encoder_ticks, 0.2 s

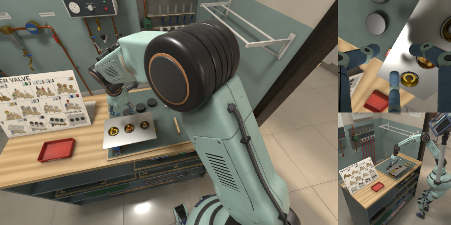R joints -30 29 87 -13 48 -137, 516 267 153, 20 -1 -98, -98 10 -20, 52, tips 0 -33 146, 29 17 146, -30 17 146. Torso joints 285. Base. Head -17 52. Camera 44 188 669, 59 -18 -78, -29 -96 0
1707,2378,3041,1899,2599,491,52,0,-33,146,29,17,146,-30,17,146,285,0,0,2048,1853,2636

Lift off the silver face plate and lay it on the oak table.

1616,2254,3289,1619,2440,810,43,0,-29,146,25,15,147,-26,15,146,285,0,0,2048,1853,2636
